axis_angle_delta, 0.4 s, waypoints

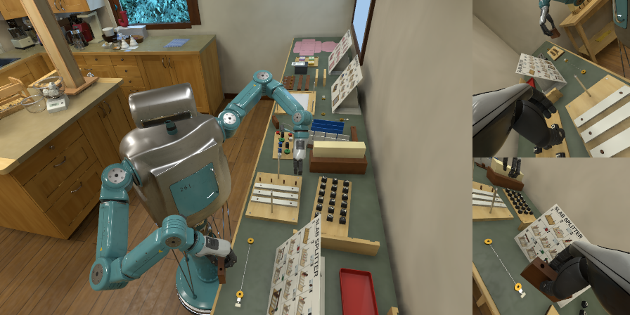R 450 -110 1100, -1 0 -100, 60 80 -1, 15, tips 15 32 125, 20 61 126, 4 62 125. L 299 413 1070, 0 0 -100, -69 73 0, 33, tips 15 -23 124, 21 -71 125, 4 -70 125. Base. Camera 880 -301 1893, -64 44 -63, 62 78 -9

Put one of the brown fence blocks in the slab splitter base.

right position: -0.1 0.2 0.1; rotation: -0.77 -0.62 -0.14 0.1; gripper: 0.0; thumb: 0.2 1.8 -0.6; index: 0.0 -1.2 -0.4; middle: 0.0 -0.5 -0.2
left position: -0.1 0.1 0.0; gripper: 3.3; thumb: 0.0 0.0 0.0; index: 0.0 0.0 0.0; middle: 0.0 0.0 0.0
base: -2.3 3.0 8.9
